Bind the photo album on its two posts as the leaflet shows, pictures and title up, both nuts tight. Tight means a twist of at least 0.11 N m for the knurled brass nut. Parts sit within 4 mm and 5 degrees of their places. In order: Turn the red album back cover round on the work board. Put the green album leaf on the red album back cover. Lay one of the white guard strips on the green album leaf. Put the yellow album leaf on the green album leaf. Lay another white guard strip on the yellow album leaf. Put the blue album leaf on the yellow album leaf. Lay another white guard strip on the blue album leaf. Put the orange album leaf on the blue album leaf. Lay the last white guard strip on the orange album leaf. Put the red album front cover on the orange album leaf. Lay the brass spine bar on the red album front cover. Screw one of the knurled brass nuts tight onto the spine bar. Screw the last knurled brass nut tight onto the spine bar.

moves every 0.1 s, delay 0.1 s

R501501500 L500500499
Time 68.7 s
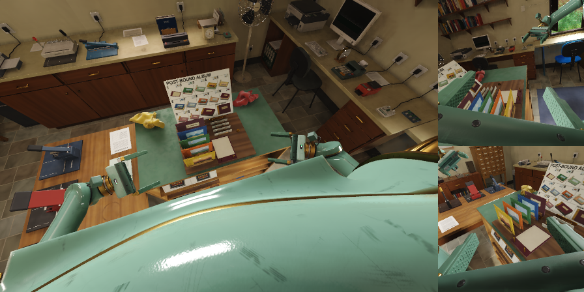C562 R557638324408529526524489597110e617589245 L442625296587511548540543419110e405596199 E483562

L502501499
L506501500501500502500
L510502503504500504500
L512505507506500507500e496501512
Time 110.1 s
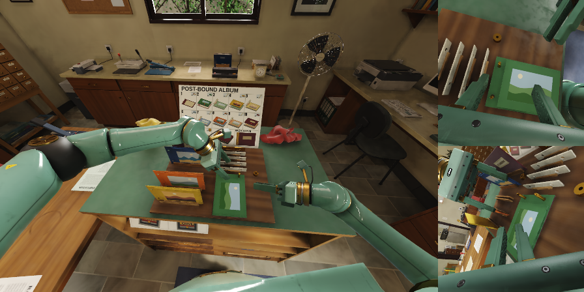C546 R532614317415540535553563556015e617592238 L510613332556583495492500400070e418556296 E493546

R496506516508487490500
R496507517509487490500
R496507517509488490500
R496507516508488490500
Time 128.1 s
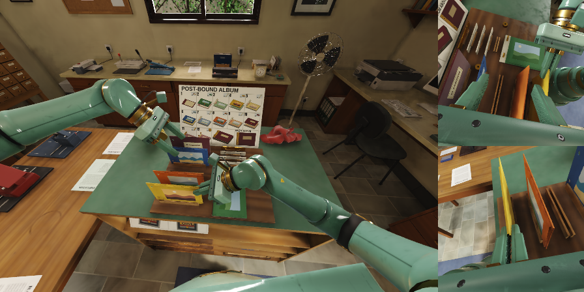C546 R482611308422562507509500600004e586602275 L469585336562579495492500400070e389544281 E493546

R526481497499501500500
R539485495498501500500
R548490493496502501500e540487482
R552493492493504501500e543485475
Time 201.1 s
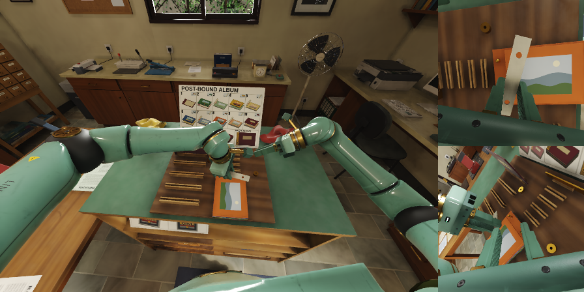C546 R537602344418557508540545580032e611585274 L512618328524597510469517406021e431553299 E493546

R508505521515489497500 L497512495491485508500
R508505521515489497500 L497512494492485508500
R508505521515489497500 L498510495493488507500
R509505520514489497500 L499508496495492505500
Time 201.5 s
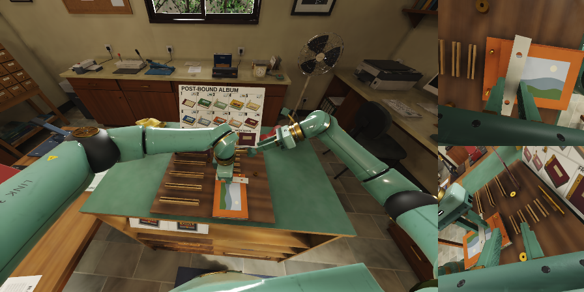C546 R540604353419559507526525593032e608582281 L511623326511599501489502401021e438554299 E493546

R509505520514489497500 L499505498497495503500
R508505520514489497500
R506504517512491497500
R505503512509494498500
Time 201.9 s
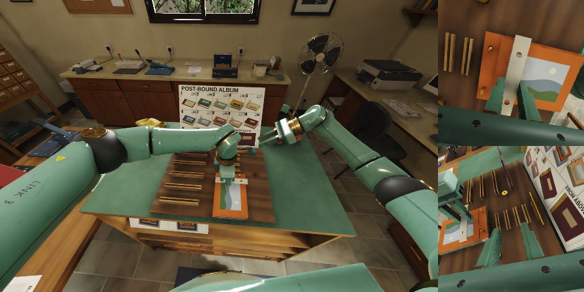C546 R544606362421561506511505599032e605578288 L511624326509600499493499400021e440554299 E493546

R503502506505497498500
R501501502502499499500
L500501499
hold
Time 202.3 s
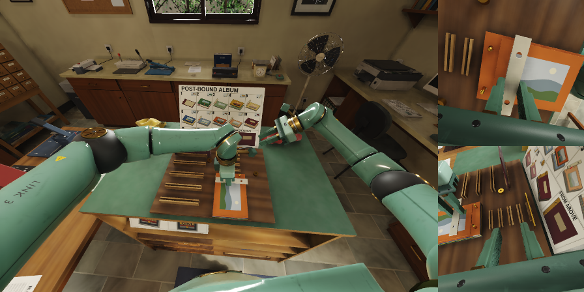C546 R545606363421562506508500600032e604577289 L511624326509600499493500400021e440554299 E493546

hold
L500501503
L500502508
L500504514500500499500
L499506519501499499500
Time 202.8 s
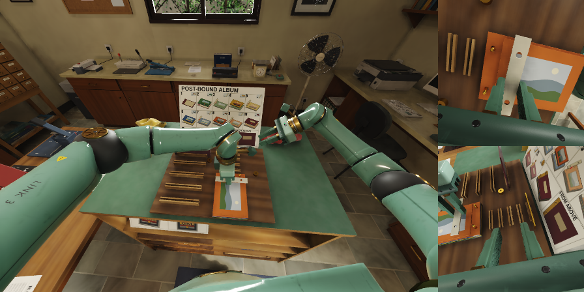C546 R545606363422562506508500600032e604577289 L511624328509600499493499400021e442554299 E493546

L499506519501499499500
L500506516
L500506511
L500506505
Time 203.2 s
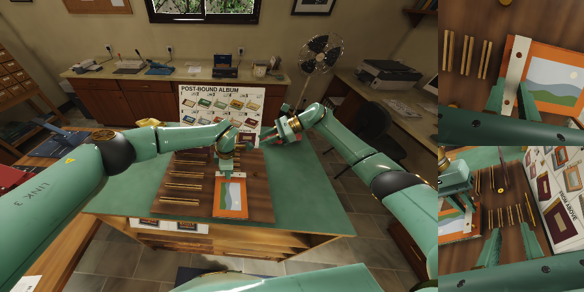C546 R545606363422562506508500600032e604577289 L511626336510600499494500400021e445556299 E493546

L500508501
L500509500
L500507500
L500505500
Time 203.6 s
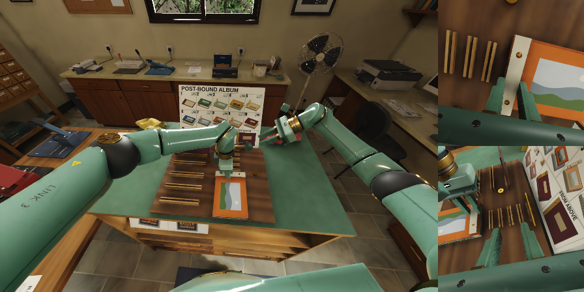C546 R545606363422562506508500600032e604577289 L511629337510600500494500400021e446558298 E493546

L500503500
hold
hold
L500502499500500500515
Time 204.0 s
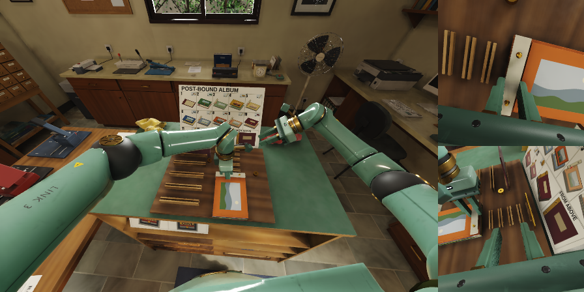C546 R545606363422562506508500600032e604577289 L511630337510600500494500400021e446558298 E493546

L500502499500500500505
hold
hold
L499499500
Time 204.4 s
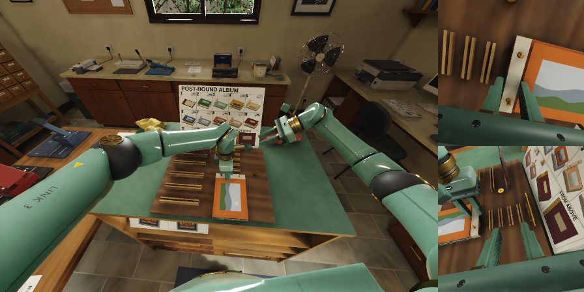C546 R545606363422562506508500600032e604577289 L511630337510600500494500400026e446558298 E493546

L500494500
L500485500500500499500
L500474500500500497500
L499464500500500494500
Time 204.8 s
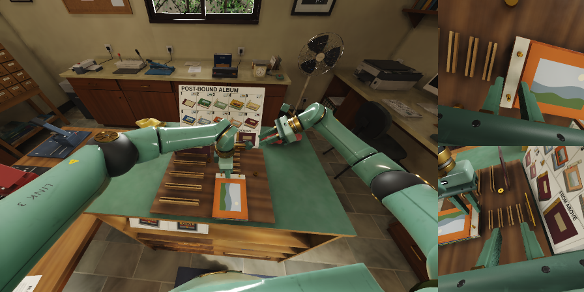C546 R544606363421562506508500600032e604577289 L511623337512599500494500400026e444554299 E493546

L497458500499500490500
R497501500 L496455500499501487500
R492501500 L495454501499501485500
R481500501 L488459500499501486500e465495496
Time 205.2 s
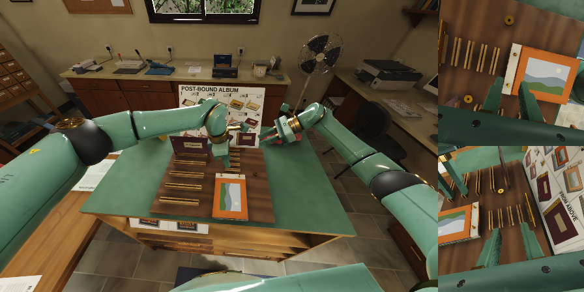C546 R543606364421562506508500600032e603577290 L509604337529596499493501400026e430547300 E493546

R467500502 L477467499499500487500e460498493
R456501503 L467477499498500488500e456501489
R450500503 L459484498499501489500
R449500504e470507512 L455488497499501490500
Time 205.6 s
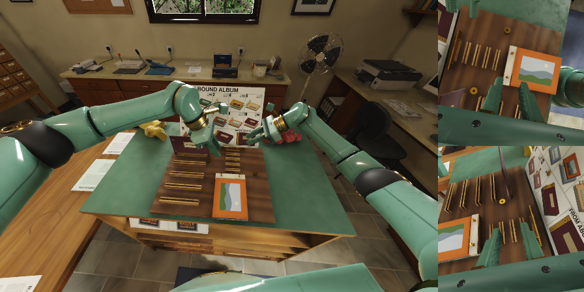C546 R526606365422562506508500600032e595580294 L496592336546589497493501400026e412548295 E493546

R449500504 L454488497499500491500
R450500503 L455488498499500491500
R451500503 L456489498499501491500
R459501503 L463491498499501492500
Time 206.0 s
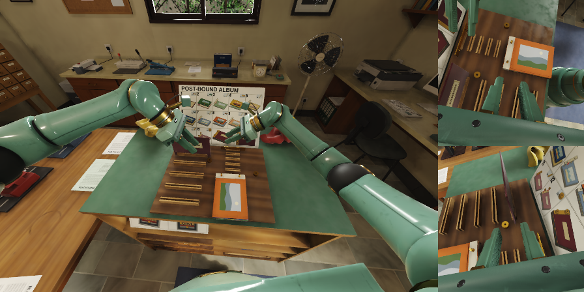C546 R503606367422562506508500600032e580581300 L477586336558582496492501400026e394550285 E493546

R472500502 L475495498499500495500
R485501501 L487498499499500498500
L496499500
L499500500
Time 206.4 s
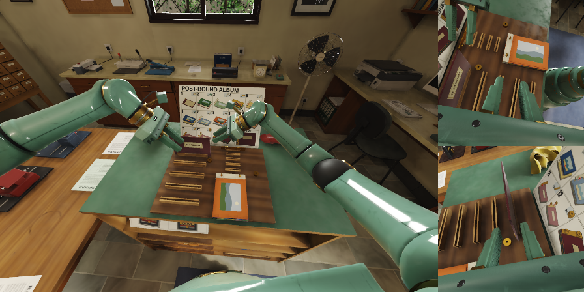C546 R495606367422562506508500600032e574581302 L469584335561579495492500400026e389550281 E493546

hold
hold
R497502500
R494505500
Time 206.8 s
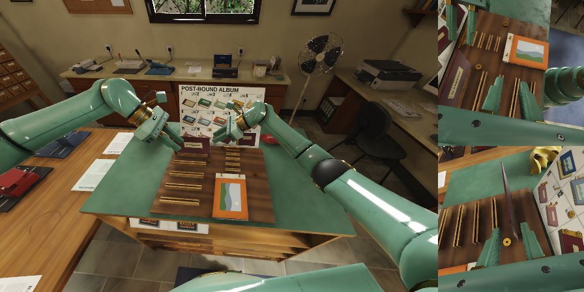C546 R495606367422562506508500600032e574581302 L469584335561579495492500400026e389550281 E493546

R490509500
R486513500501501501500
R485513501
R486512501
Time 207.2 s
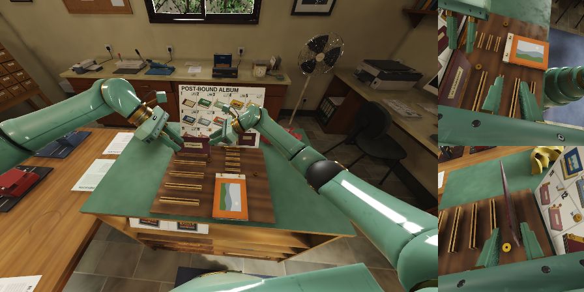C546 R489611368421561507509500600032e569583301 L469584335561579495492500400026e390550281 E493546

R489509501
R493506500
hold
hold
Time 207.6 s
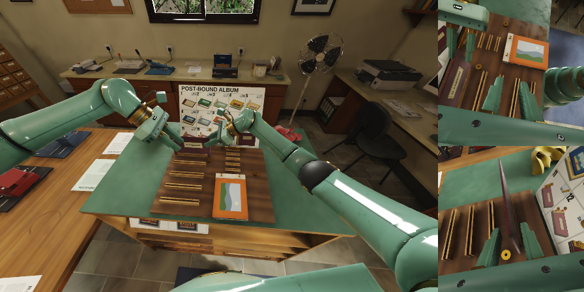C546 R486613368421561507509500600032e566583302 L469584335561579495492500400026e390550281 E493546

hold
R500501500500500500469 L500501499500500499540
L500501499500500499540
L500501500500500500533
hold
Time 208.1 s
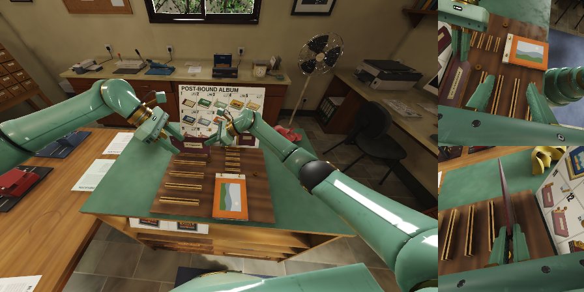C546 R486613368421561507509500600004e566583302 L469584335562578495492500400070e389550281 E493546

R500498500
R501493500
R505486499499500499500
R513480498e512494502
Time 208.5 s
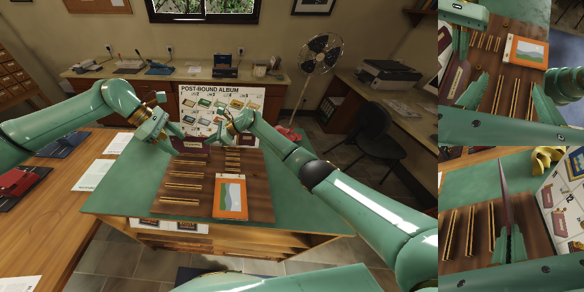C546 R486611368421561507509500600004e568581302 L469584336562579495492500400070e390550281 E493546

R525478497497501500500e521496499
R539481493493504501500
R548487490489506501500
R551491488486508502500
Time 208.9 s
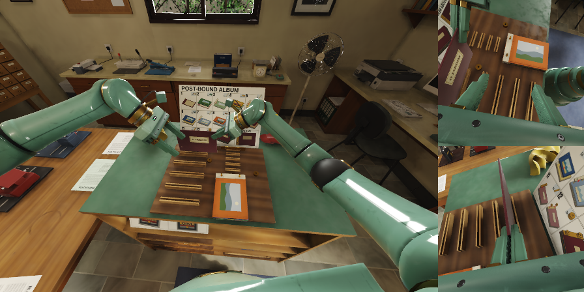C546 R499602366422562506513507599004e580581300 L469584335562578495492500400070e390550281 E493546

R544494485485509503500
R533497480485509503500 L500501499
R522501476485510504500
R514504474484511505500
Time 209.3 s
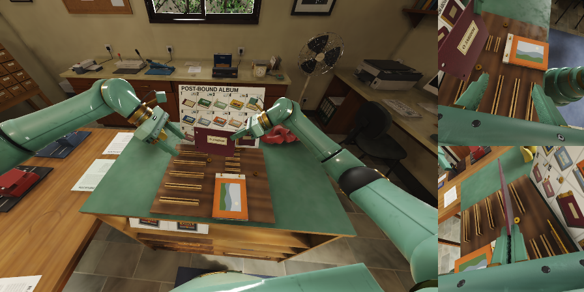C546 R516600359420560504526528592004e594583292 L469584335562579495492500400070e389550281 E493546

R509504473484511505500e514515476
R508504473485510505500e512515476
R507505473486510505500
R507506472486511505500
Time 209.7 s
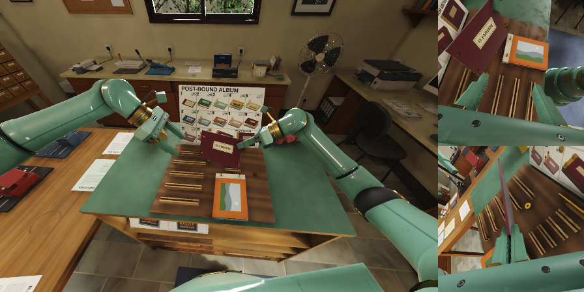C546 R520601347417555505538550578004e600590281 L469585335562578495492500400070e389550281 E493546

R507506470486512506500
R507507469487512507500
R507507468488512508500
R506507467488512508500e506515456
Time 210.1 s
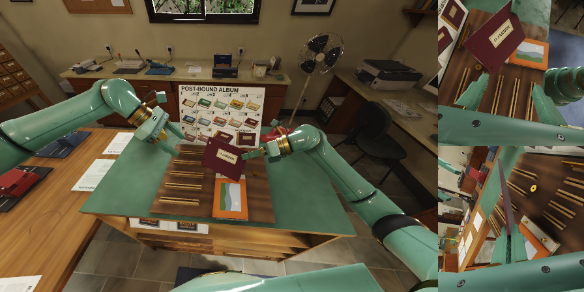C546 R524604335413549510545568558004e606596264 L469584335562578495492500400070e389550281 E493546

R506508468489513508500
R505508469489513508500
R504508471490513508500
R502509476491513509500
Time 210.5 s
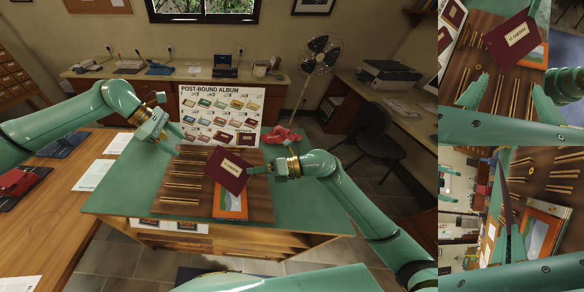C546 R526607321411541521546581536004e606602243 L469585335562578495492500400070e389550281 E493546

R501509480492514509500 L505502499
R501508482493515509500 L513505497500500501500
R501508482493515509500 L525509495500500502500
R501509482493515510500 L538514494500500502500
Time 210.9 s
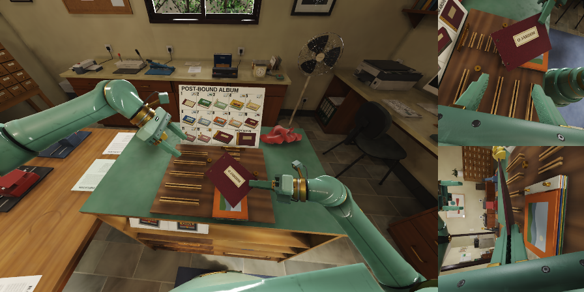C546 R527610312412532536540590516004e600605222 L473586335561579495492500400070e392551283 E493546

R499509483494515510500 L546516493500500503500
R497508484495515509500 L548517492500500503500
R495508484495515509500e463496456 L547519492501500502500
R493508484496515510500 L544522492501500502500
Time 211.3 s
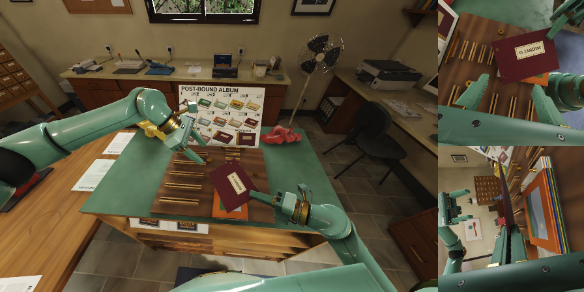C546 R526614304419524553528596500004e586604202 L493592332558581495492500400070e405555290 E493546

R491508484497516510500 L538528493500500502500
R491508483497516510500 L530537495
R490509483498515510500 L521536498
R489510484498515510500 L512528499
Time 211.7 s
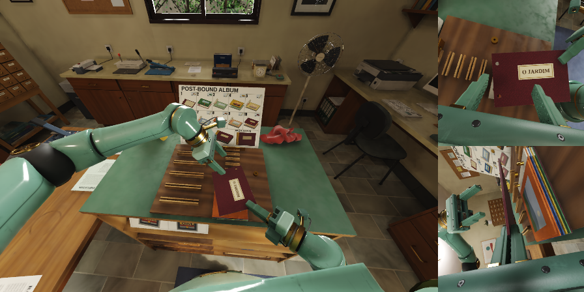C546 R522617297431516570512599490004e568597186 L508605329556583494491499400070e416562293 E493546

R490509486499513508500 L506517500
R492506489499509506500 L502508499
R496505494499505503500 L500503500
R499503498500502501500
